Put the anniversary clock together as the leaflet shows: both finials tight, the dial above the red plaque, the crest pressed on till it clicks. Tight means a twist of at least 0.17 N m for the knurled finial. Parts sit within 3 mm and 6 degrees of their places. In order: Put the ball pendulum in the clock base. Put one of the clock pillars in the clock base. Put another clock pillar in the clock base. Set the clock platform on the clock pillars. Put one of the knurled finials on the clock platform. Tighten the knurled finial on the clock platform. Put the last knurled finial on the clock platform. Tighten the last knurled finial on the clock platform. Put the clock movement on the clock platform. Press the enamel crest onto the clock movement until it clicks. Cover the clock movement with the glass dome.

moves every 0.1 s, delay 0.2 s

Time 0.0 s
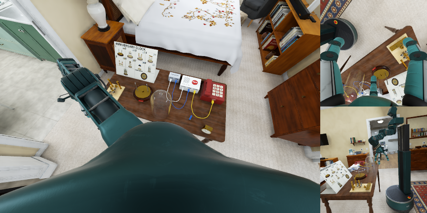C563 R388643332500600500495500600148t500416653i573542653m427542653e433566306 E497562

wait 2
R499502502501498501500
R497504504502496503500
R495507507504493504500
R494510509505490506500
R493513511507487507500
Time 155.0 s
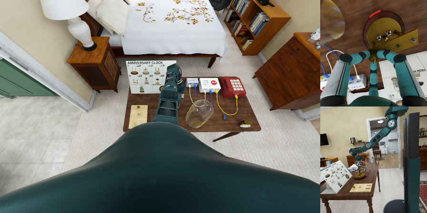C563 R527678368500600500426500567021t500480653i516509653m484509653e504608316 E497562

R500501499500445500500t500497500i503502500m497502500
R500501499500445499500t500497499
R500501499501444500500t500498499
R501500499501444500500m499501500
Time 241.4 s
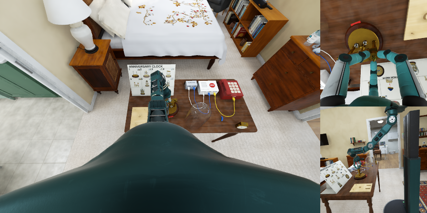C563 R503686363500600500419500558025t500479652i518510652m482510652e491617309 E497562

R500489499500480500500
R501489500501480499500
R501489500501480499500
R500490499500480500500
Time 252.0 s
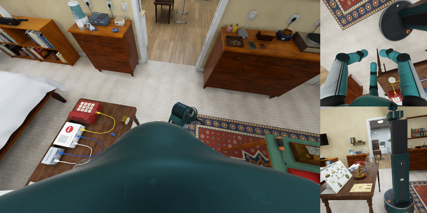C563 R534663309500600500410500457033t500475653i522513653m478512652e496643252 E497562

B500500552
B500500538
R501499499 B500500522
hold
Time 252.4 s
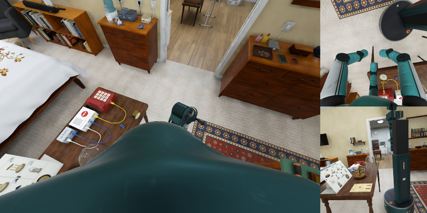C563 R534663309500600500410500457033t500475653i522513653m478512652e496643252 E497562

R501500499
hold
hold
hold
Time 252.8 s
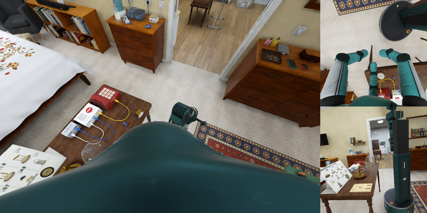C563 R534663309500600500410500457033t500475653i522513653m478512652e496643252 E497562

hold
E512500
E536499
E570497
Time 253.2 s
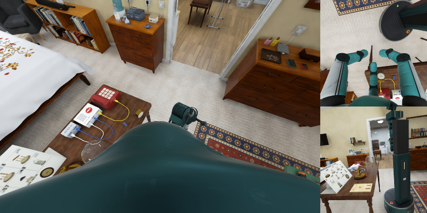C563 R534663309500600500410500457033t500475653i522513653m478512652e496643252 E497562

E603496
E631495
E647495
E652495
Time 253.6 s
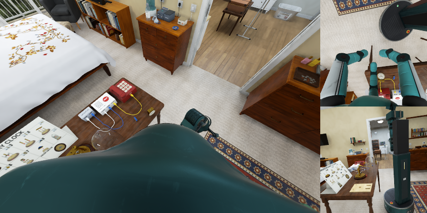C562 R553663295500600500401500484033t500475653i522513653m478512652e501644250 E513562

E645495
E625496
E595497
E558498
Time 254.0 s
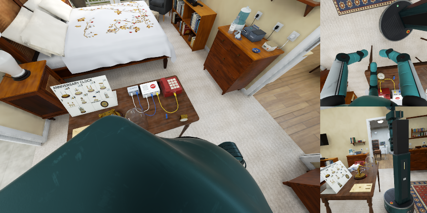C561 R577664249500600500410500544033t500475653i522513653m478512652e509644243 E549561

hold
hold
hold
hold
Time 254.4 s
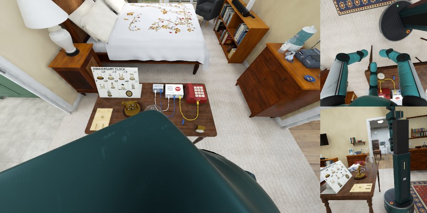C560 R579664227500600500425500566033t500475653i522513653m478512652e511644239 E564560

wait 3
R500500501
R502501503501501499500
R504501505503502499500
R505502508505503498500
R507503511506505498500
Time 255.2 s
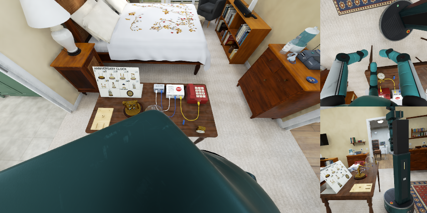C560 R579664227501600500425500566033t500475653i522513653m478512652e511644239 E564560

R509504515507506498500
R511503518508507497500
R513503521510508496500
R514504523512510496500
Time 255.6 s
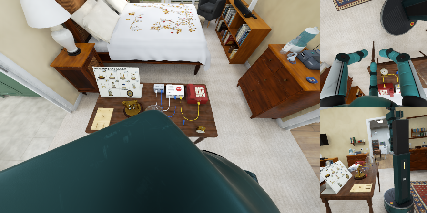C560 R582665232503600508430497571033t500475653i522513653m478512652e513644239 E564560

R516503525513511496500
R517503528514512496500
R518502530515514497500
R519502531516515497500
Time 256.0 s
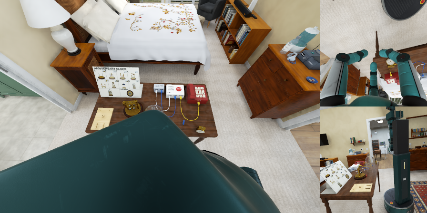C560 R588666241511597523439488579033t500475653i522512653m478512652e515644240 E564560

R520500532517517497500
R520500532517518498500
R521499533518519499500
R522499533518520500500
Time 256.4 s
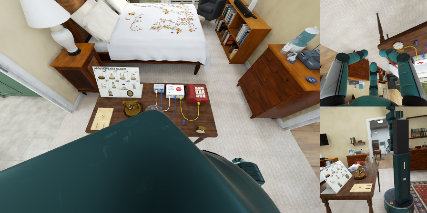C560 R596667255522589540456473585033t500475653i522512653m478512652e518643241 E564560

R522499532518522501500
R521499531518523502500
R520499529519524502500
R520499527518525503500
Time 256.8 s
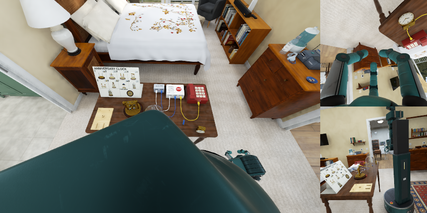C560 R605666269535577553481451585033t500475653i522512653m478512652e523642242 E564560

R519501525517526505500
R517502524516527507500
R515504522516528508500
R513505520515528508500
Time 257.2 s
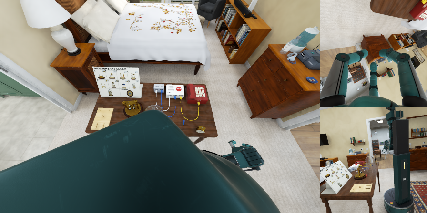C560 R614666280551566555511431571033t500475653i522513653m478512652e527641245 E564560

R510508517513528509500
R507509515512529510500
R504510514511529512500
R501511514510528512500
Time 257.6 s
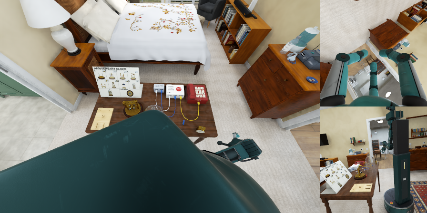C560 R619668288564562545544422545033t500475653i522513653m478512652e531640248 E564560

R497511515509527513500
R493511516508527514500
R489509518508526515500
R485508520508524515500
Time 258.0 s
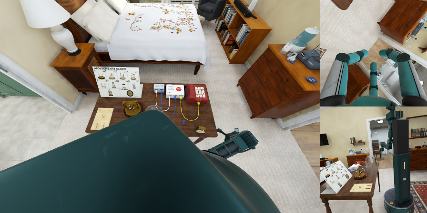C560 R620673294568568527568427511033t500475653i522512653m478512652e535638253 E564560

R481506522509522516500
R478504524508520517500
R476503525507519518500
R474501524506518518500
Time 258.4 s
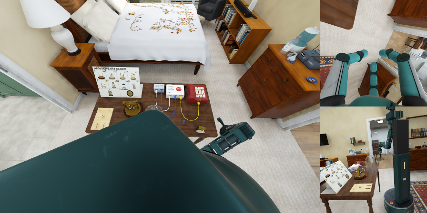C560 R614677301559579513580444477033t500475653i522513653m478512652e538636258 E564560

R472500523505516518500
R472499521503514517500
R472498519502513516500
R473497517501512516500
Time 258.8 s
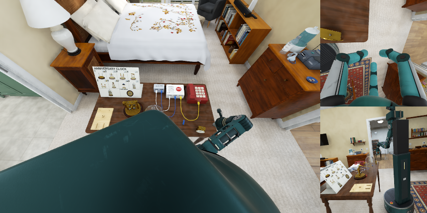C560 R603678311540591507582468453033t500475653i522513653m478512652e540633262 E564560

R475496515500510515500
R476496514500508514500
R478496512499507512500
R481495510499506510500
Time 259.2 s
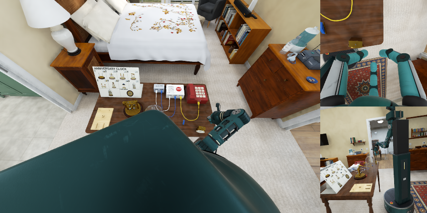C560 R591677319520598503578486439033t500475653i522512653m478512652e542631267 E564560

R484495508499505509500
R487497505499504507500
R491497504500503505500
R495498502500502503500
